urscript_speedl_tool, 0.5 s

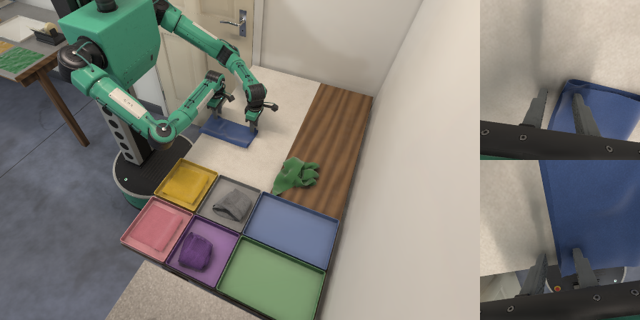R -113 989 1067, 0 100 0, -42 0 -91, 36. L 68 989 975, 0 100 0, -42 0 -91, 36. Base. Camera 1013, 0 79 61, 100 0 0

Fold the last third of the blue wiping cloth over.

speedl(in_tool([0.000, -0.029, -0.003, 0.00, 0.00, 0.00]), a=5) # right
rq_move(171) # right
speedl(in_tool([-0.001, -0.031, -0.001, 0.00, 0.00, 0.00]), a=5) # left
rq_move(173) # left
set_base([0.000, 0.000, 0.000])
